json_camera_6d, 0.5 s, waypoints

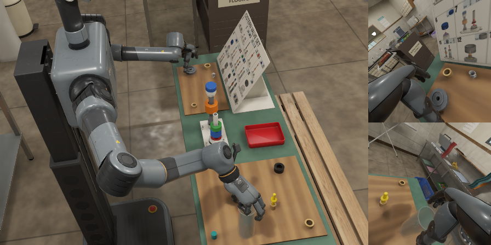R 203 271 1349, 7 71 71, 73 45 -52, 79, tips 16 -1 124, 28 94 125, 6 94 125, -13 40 67. L 29 -296 2070, 8 70 71, -39 67 -63, 96, tips 17 13 122, 29 -106 123, 6 -107 124, -13 -41 67. Base. Camera 1310, -8 -71 -70
{"right": {"position": [0.203, 0.271, 1.349], "rotation": [0.683, -0.551, 0.480, 0.727, 0.447, -0.521], "gripper": 0.079, "thumb": [0.016, -0.001, 0.124], "index": [0.028, 0.094, 0.125], "middle": [0.006, 0.094, 0.125], "ring": [-0.013, 0.040, 0.067]}, "left": {"position": [0.029, -0.296, 2.070], "rotation": [0.917, 0.228, -0.327, -0.391, 0.672, -0.629], "gripper": 0.096, "thumb": [0.017, 0.013, 0.122], "index": [0.029, -0.106, 0.123], "middle": [0.006, -0.107, 0.124], "ring": [-0.013, -0.041, 0.067]}, "base": [0.000, 0.000, 0.000]}

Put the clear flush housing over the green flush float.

{"right": {"position": [0.203, 0.283, 1.360], "rotation": [0.683, -0.552, 0.479, 0.727, 0.446, -0.522], "gripper": 0.078, "thumb": [0.016, -0.001, 0.124], "index": [0.027, 0.093, 0.125], "middle": [0.006, 0.095, 0.125], "ring": [-0.013, 0.041, 0.066]}, "left": {"position": [0.029, -0.296, 2.070], "rotation": [0.917, 0.228, -0.327, -0.391, 0.672, -0.629], "gripper": 0.096, "thumb": [0.017, 0.013, 0.122], "index": [0.029, -0.106, 0.123], "middle": [0.006, -0.108, 0.124], "ring": [-0.013, -0.041, 0.067]}, "base": [0.000, 0.000, 0.000]}
